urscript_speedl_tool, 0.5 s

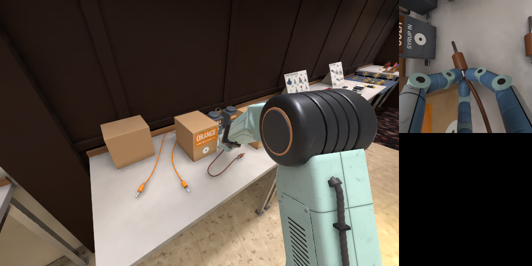R 142 495 635, 6 71 71, -2 71 -71, 6, tips 0 -14 145, 9 3 146, -9 3 146. Base. Camera 564, 0 55 83, 100 0 0

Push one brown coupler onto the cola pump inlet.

speedl(in_tool([0.017, -0.001, -0.002, 0.12, -0.40, -0.54]), a=5)
rq_move(255)
set_thumb([0.000, 0.000, 0.000])
set_index([-0.002, -0.001, 0.000])
set_middle([0.000, 0.000, 0.000])
set_base([0.000, 0.000, 0.000])
